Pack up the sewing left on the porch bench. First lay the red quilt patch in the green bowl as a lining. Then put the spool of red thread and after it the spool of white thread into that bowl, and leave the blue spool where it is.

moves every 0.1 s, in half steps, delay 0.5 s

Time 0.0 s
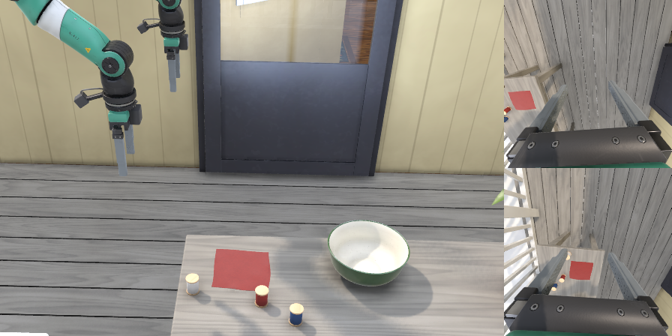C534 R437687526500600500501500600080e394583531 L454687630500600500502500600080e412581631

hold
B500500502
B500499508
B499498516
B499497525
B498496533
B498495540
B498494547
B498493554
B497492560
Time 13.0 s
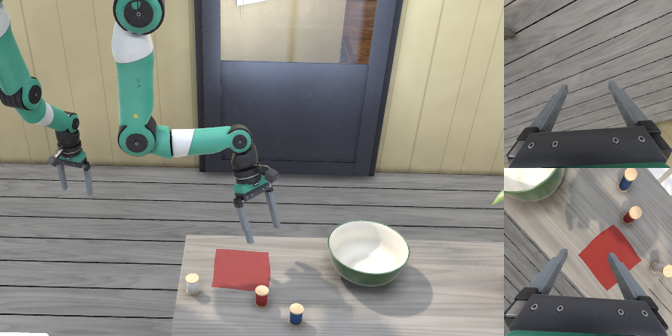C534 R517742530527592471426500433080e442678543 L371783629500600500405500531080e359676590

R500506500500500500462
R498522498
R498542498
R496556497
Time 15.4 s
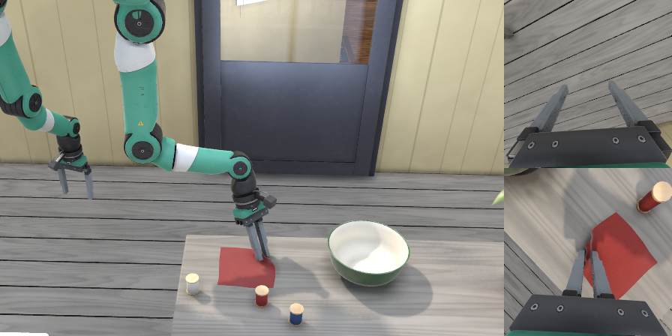C534 R517760530527592470425500433013e444682543 L372786629500600500405500531080e359680589

R498492502500500500500
R498476500
R498448500
R500422498
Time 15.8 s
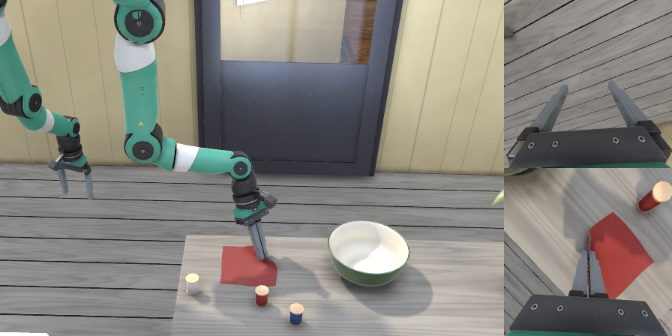C534 R517760530526592471425500433002e445682543 L372786628500600500405500531080e359680589

R500396500498502500500
R500378500
R502366498496504497500
R505362495496504497500
R515362486496506497500
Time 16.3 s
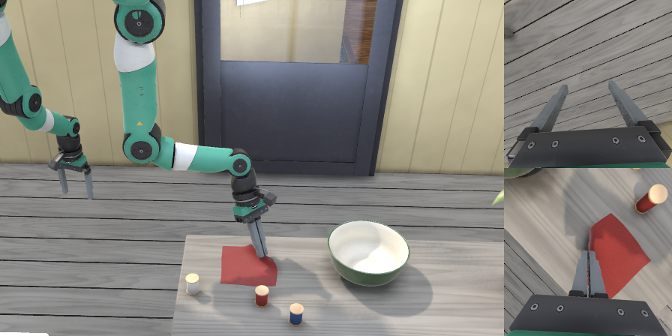C534 R517757530526592471425500433002e443682543 L371786629500600500405500531080e359680589

R529366477496506497500
R552382460496506499500
R575402446496506499500
R591422433494506499500
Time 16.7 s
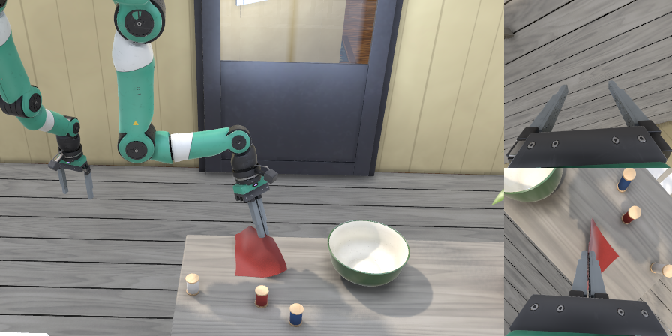C534 R517739530527591470425500434002e441681543 L371786629500600500405500531080e359680589

R602434427494506497500
R605442423494506497500
R607444424495506495500
R605446425
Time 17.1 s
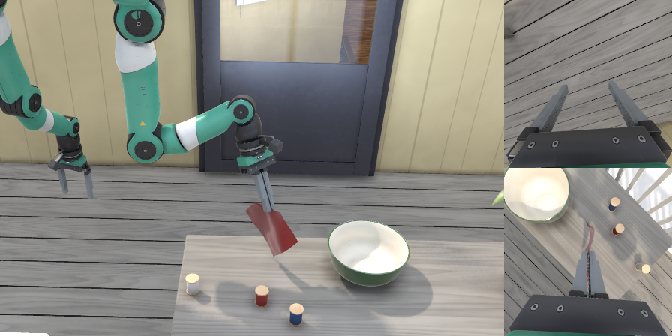C534 R521718527528590468423501436002e448682543 L371786629500600500405500531080e359680589

R600450430
R586456438498502498500
R574462448498502498500
R558472460
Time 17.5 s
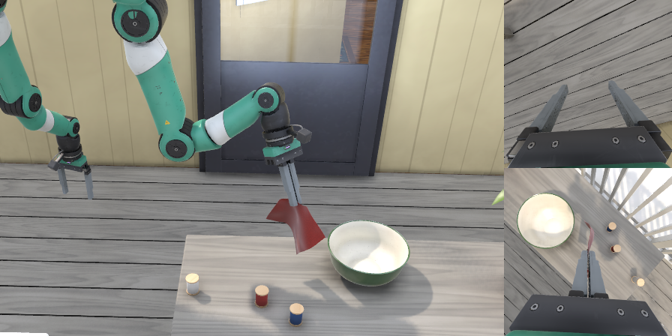C534 R536707516527590465421500439002e468679542 L371786629500600500405500531080e359680589

R544478471
R526488482
hold
R505498497
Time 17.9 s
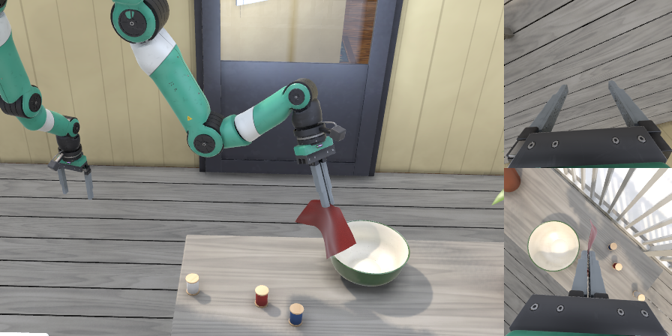C534 R552699505527589463420500440002e485672537 L372786629500600500405500531080e359680589

hold
hold
hold
hold
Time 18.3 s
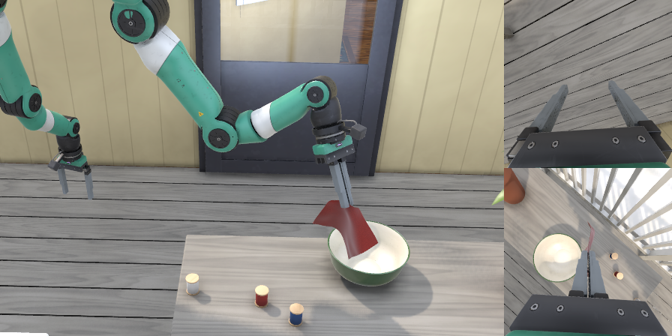C534 R560695500528588462419500441002e492668534 L372786629500600500405500531080e359680589

hold
hold
L500502500
R500508500e500510500 L500508500e500508500
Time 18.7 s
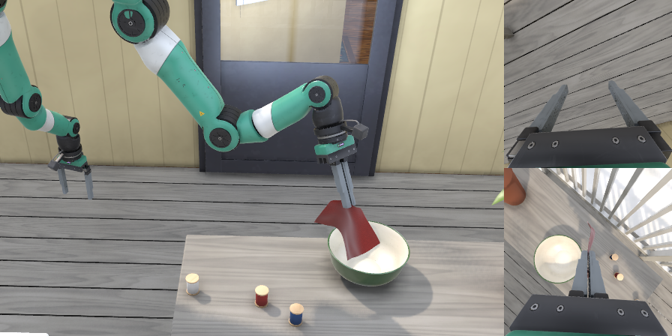C534 R561695499528588462419500441002e493667534 L372786629500600500405500531080e359680589

R500522500e500524500 L500522500e500524500
R500542500e500540500 L500540500e500540500
R500558500e498554502 L500558500e503548509
R500568500e496560501 L500568500e507552518
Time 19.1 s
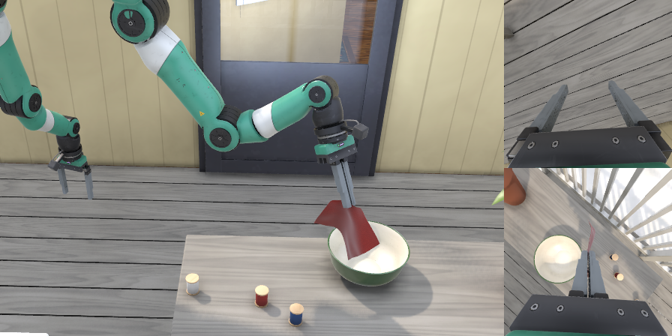C534 R561694500528588462419500441002e493667534 L371786629500600500405500531080e359680589

R500566500e496560501 L500566500e504554513
R500560500e498558500 L500560502e501556504
R500556500e500558500 L500558500e500558500
R500558500e500558500 L500558500e500558502
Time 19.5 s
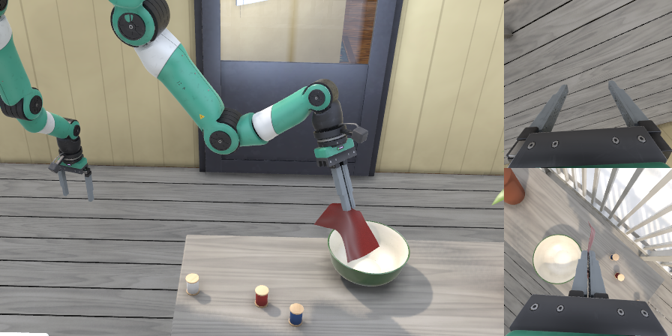C534 R561697500528588462419500441002e493670534 L371789629500600500405500531080e359683589

R500558500e500558500 L500558500e500558500
R500558500e500558500 L500556500e500558498
R500548500e502556498 L500548500e496560487
R500534500e504544499 L500534498e493552481
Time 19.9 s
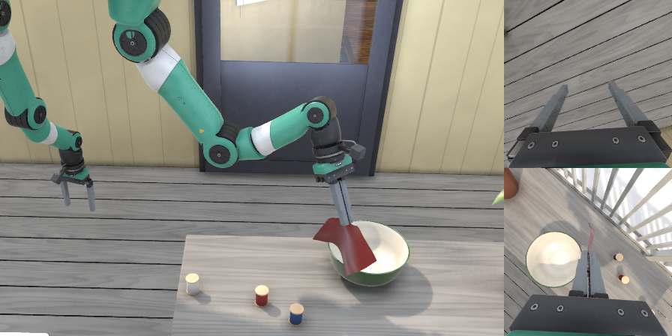C534 R561708500528588462419500441002e492679534 L371799629500600500405500531080e359691591

hold
hold
R500502500
hold
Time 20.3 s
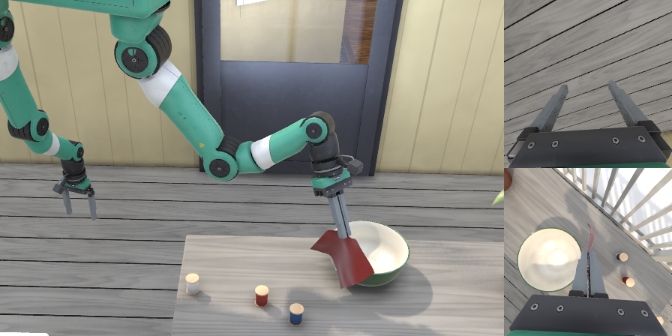C534 R561717500528588462419500441002e492689534 L371809629500600500405500531080e359700591

hold
hold
hold
hold
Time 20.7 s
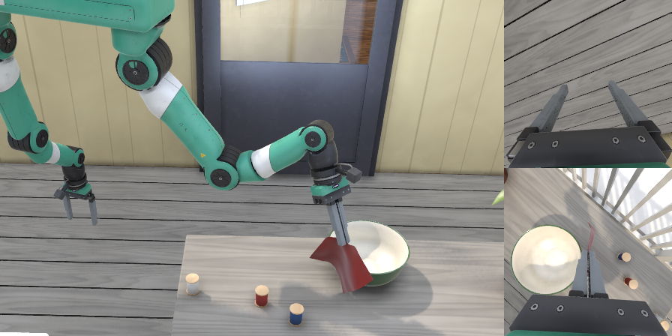C534 R561721499528588462419500441002e493694534 L372813629500600500405500531080e359707588

hold
hold
hold
R502502500
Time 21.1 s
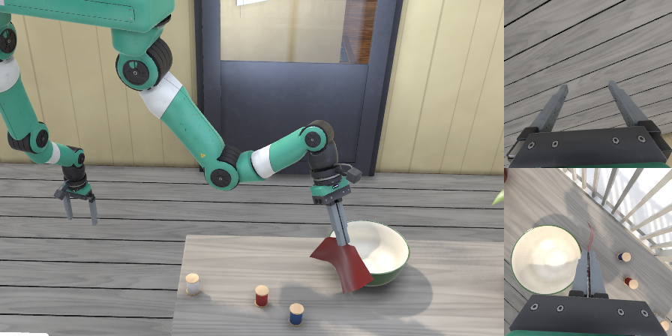C534 R561721500528588462419500441002e493694534 L372813628500600500405500531080e359707589

R510512510
R519526520500498500500
R529540530498496500500
R536552537498492500500
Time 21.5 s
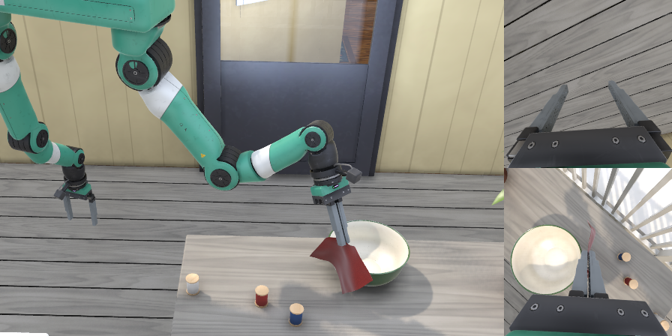C534 R561721500528588462419500441002e493694534 L372813629500600500405500531080e359707589

R540558540498490498500
R542562540498488498500
R540564538499486496500
R538568537498484498500
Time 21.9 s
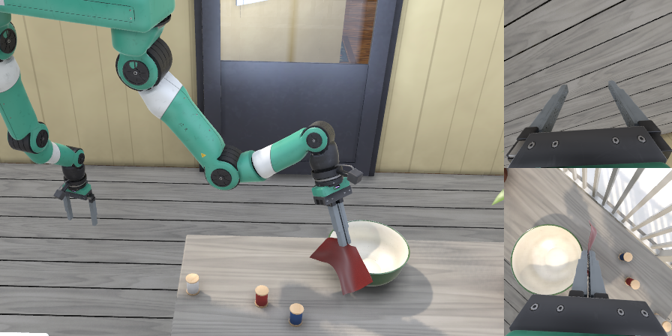C534 R562723501528588462419500441002e493694535 L372813628500600500405500531080e359707589

R536568537499482496500
R536566537499480496500
R540562540499480496500
R545558543498482498500
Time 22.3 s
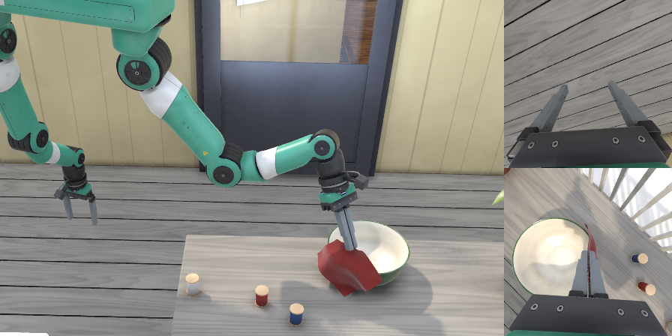C534 R568731506530588462422499437002e493694538 L372813629500600500405500531080e359707589

R550548548498484498500
R554540552498484498500
R554528552
R552520550500490498500
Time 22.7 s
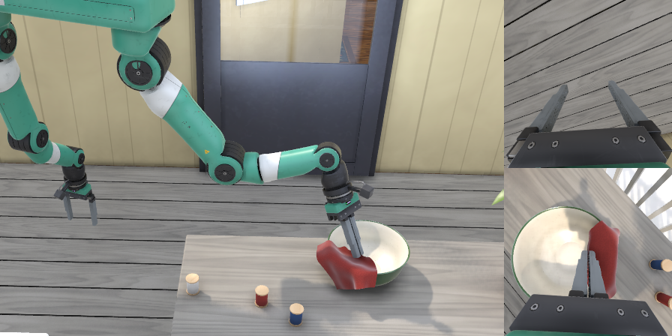C534 R574742512534587464428500430002e494694540 L372813629500600500405500531080e359707589

R543510542
R533506534
R520502522
hold
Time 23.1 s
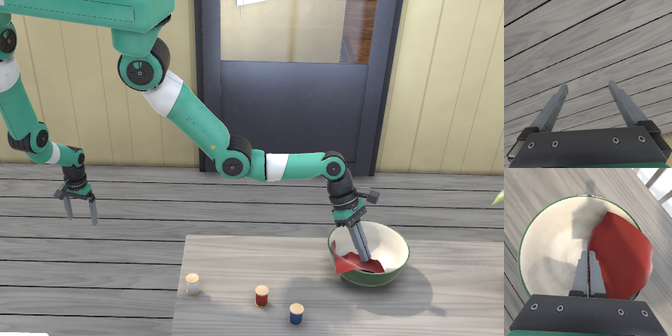C534 R582751519538586466435499424002e498690542 L372813629500600500405500531080e359707589

hold
hold
hold
hold
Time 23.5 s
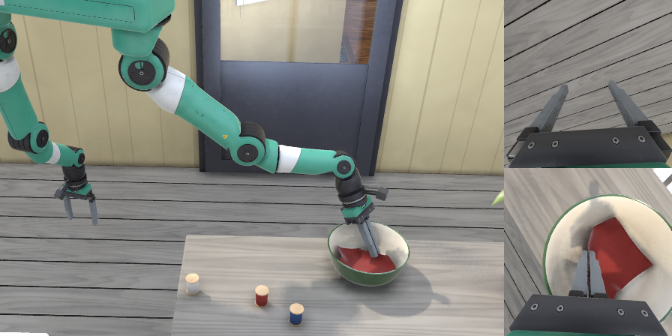C534 R589753527540586468438500422002e506683545 L372813629500600500405500531080e359707589

R500500500500500500516
hold
hold
hold
R500488500
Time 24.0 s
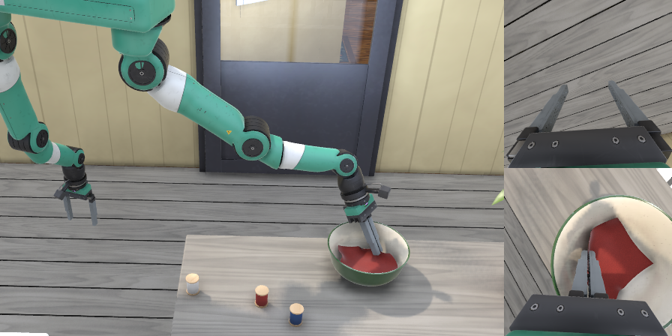C534 R590753528540586468438500421002e508680546 L372813629500600500405500531080e359707589

R500468498
R495436495500502500538
R487406492500506500500
R461400479500512500500
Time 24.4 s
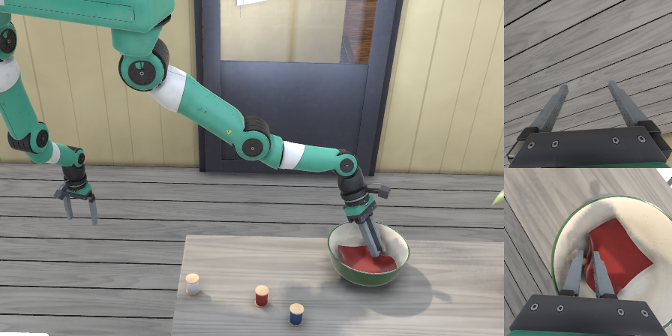C534 R590753528540586468438500421018e508680546 L372813629500600500405500531080e359707589

R428416459500518502500
R397444439502524502500
R377472427502528502500
R368490422502532502500
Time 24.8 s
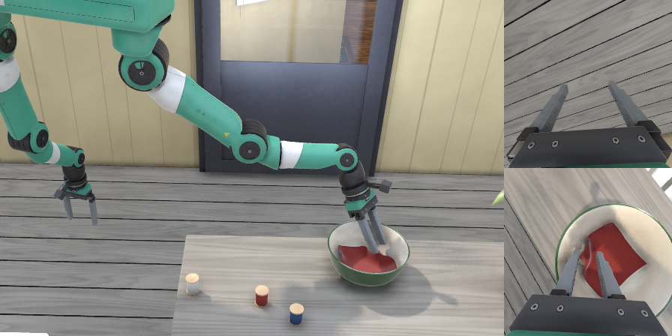C534 R590747528540586468438500422040e506682546 L372813629500600500405500531080e359707589

R366498421501534504500
R364502421501536504500
R364508421501536504500
R363516425502534502500
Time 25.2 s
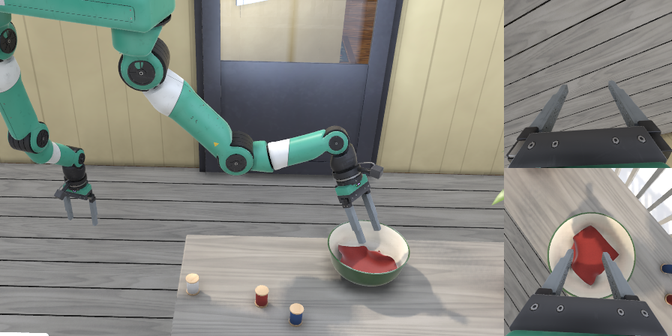C534 R579734521537586465431501428056e499690544 L372813629500600500405500531080e359707589

R362528431502532502500
R363536439502530502500
R365542446501526504500
R379542452501520504500
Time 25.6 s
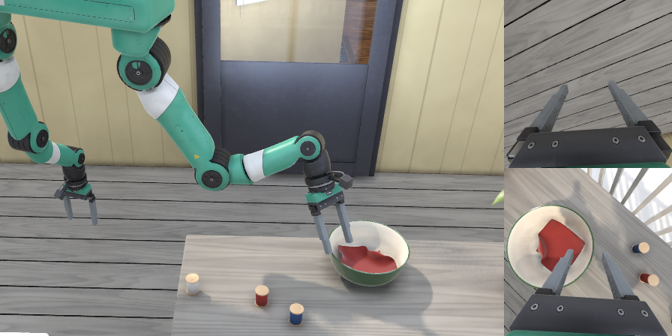C534 R558734508530587460419501441056e486699540 L372813629500600500405500531080e359707589

R394538459500514502500
R415532467
R434524474
R454518482
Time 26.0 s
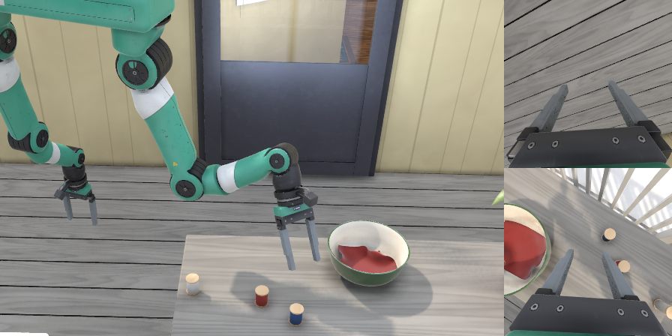C534 R537738497522588457410501456056e472705538 L372813628500600500405500531080e359707589

R475510490500502502500
hold
hold
hold
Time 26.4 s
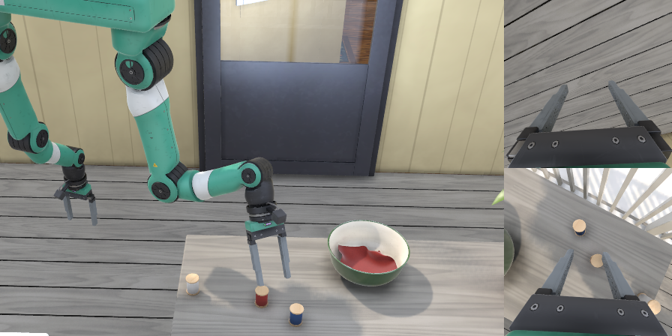C534 R521743491518588456407501462056e459708540 L371813628500600500405500531080e359707589

hold
R498522500
R498542500
R498558500
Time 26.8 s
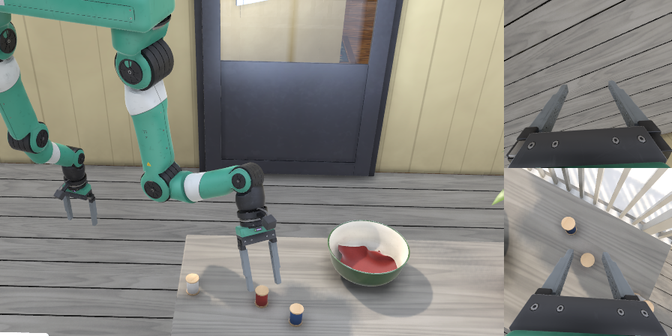C534 R516745489518588456407500463056e454708541 L372813629500600500405500531080e359707589

R500558502
R500550502
R500538502
R500524500
hold
